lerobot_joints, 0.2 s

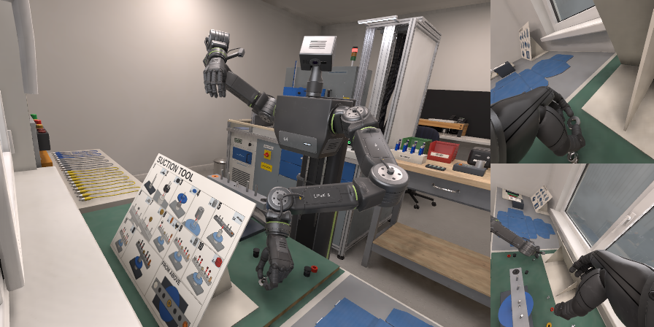R joints 129 40 -98 99 117 -64 24, 481 -60 1263, -11 14 -98, 77 64 0, 56, tips 12 5 105, 18 74 106, 3 74 105, -10 74 102, -23 76 92. L joints 53 45 -72 89 22 -79 123, 601 301 841, 31 -13 -94, -38 -92 0, 9, tips 15 -23 91, 15 -52 92, 5 -37 57, -9 -34 50, -18 -34 45. Torso joints 741. Base. Camera 992 625 1273, -66 -70 -27, -74 66 8
{"right_j1.pos": 129.0, "right_j2.pos": 40.5, "right_j3.pos": -97.9, "right_j4.pos": 99.0, "right_j5.pos": 117.2, "right_j6.pos": -64.4, "right_j7.pos": 24.1, "right_grip.pos": 70, "right_thumb_x.pos": 12.4, "right_thumb_y.pos": 4.9, "right_thumb_z.pos": 104.6, "right_index_x.pos": 18.0, "right_index_y.pos": 73.5, "right_index_z.pos": 105.6, "right_middle_x.pos": 3.0, "right_middle_y.pos": 74.1, "right_middle_z.pos": 105.4, "right_ring_x.pos": -10.3, "right_ring_y.pos": 74.2, "right_ring_z.pos": 102.2, "right_little_x.pos": -23.4, "right_little_y.pos": 75.6, "right_little_z.pos": 91.5, "left_j1.pos": 52.7, "left_j2.pos": 45.1, "left_j3.pos": -71.5, "left_j4.pos": 88.7, "left_j5.pos": 22.3, "left_j6.pos": -79.4, "left_j7.pos": 123.5, "left_grip.pos": 11, "left_thumb_x.pos": 15.1, "left_thumb_y.pos": -23.4, "left_thumb_z.pos": 91.0, "left_index_x.pos": 14.7, "left_index_y.pos": -52.4, "left_index_z.pos": 91.9, "left_middle_x.pos": 5.4, "left_middle_y.pos": -36.8, "left_middle_z.pos": 57.1, "left_ring_x.pos": -8.7, "left_ring_y.pos": -34.5, "left_ring_z.pos": 50.0, "left_little_x.pos": -17.9, "left_little_y.pos": -34.0, "left_little_z.pos": 45.5, "t1.pos": 740.7, "forward.pos": 0.0, "left.pos": 0.0, "turn_left.pos": 0.0}

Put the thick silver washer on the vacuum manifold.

{"right_j1.pos": 129.1, "right_j2.pos": 40.5, "right_j3.pos": -97.9, "right_j4.pos": 99.0, "right_j5.pos": 117.2, "right_j6.pos": -64.4, "right_j7.pos": 24.2, "right_grip.pos": 69, "right_thumb_x.pos": 12.4, "right_thumb_y.pos": 4.5, "right_thumb_z.pos": 104.7, "right_index_x.pos": 18.0, "right_index_y.pos": 73.4, "right_index_z.pos": 105.6, "right_middle_x.pos": 3.0, "right_middle_y.pos": 73.9, "right_middle_z.pos": 105.4, "right_ring_x.pos": -10.3, "right_ring_y.pos": 74.1, "right_ring_z.pos": 102.2, "right_little_x.pos": -23.4, "right_little_y.pos": 75.5, "right_little_z.pos": 91.8, "left_j1.pos": 53.7, "left_j2.pos": 48.3, "left_j3.pos": -70.4, "left_j4.pos": 95.7, "left_j5.pos": 25.1, "left_j6.pos": -76.2, "left_j7.pos": 118.4, "left_grip.pos": 6, "left_thumb_x.pos": 15.2, "left_thumb_y.pos": -25.5, "left_thumb_z.pos": 89.9, "left_index_x.pos": 15.7, "left_index_y.pos": -49.6, "left_index_z.pos": 90.9, "left_middle_x.pos": 5.4, "left_middle_y.pos": -36.8, "left_middle_z.pos": 56.8, "left_ring_x.pos": -8.9, "left_ring_y.pos": -34.5, "left_ring_z.pos": 50.0, "left_little_x.pos": -17.5, "left_little_y.pos": -34.0, "left_little_z.pos": 45.5, "t1.pos": 740.8, "forward.pos": 0.0, "left.pos": 0.0, "turn_left.pos": 0.0}
